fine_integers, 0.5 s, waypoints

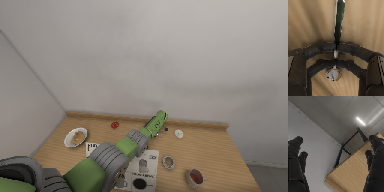R 233 -869 299, 7 -23 -97, -64 74 -22, 126, tips 18 -74 147, 18 74 147, -18 74 147, -18 -74 147. L 581 -32 7, 4 17 -98, -96 29 1, 1, tips 18 9 129, 18 -8 130, -18 -8 130, -18 6 130. Base. Head 6 41. Camera 117 4 839, 75 8 -66, 11 -99 0
23326,-86949,29902,10601,-29141,3779,12610,1842,-7387,14666,1842,7369,14672,-1842,7369,14672,-1842,-7370,14671,58105,-3151,717,-17865,24134,1739,125,1797,945,12936,1842,-780,12971,-1842,-785,12986,-1842,634,12987,0,0,0,1099,7150

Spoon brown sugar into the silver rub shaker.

23360,-86961,29895,10601,-29139,3776,12610,1842,-7381,14668,1842,7362,14674,-1842,7362,14675,-1842,-7362,14675,58085,-3112,608,-17852,24118,1771,603,1796,1247,12914,1842,-1076,12954,-1842,-1084,12978,-1842,955,12970,2,-1,0,1099,7150
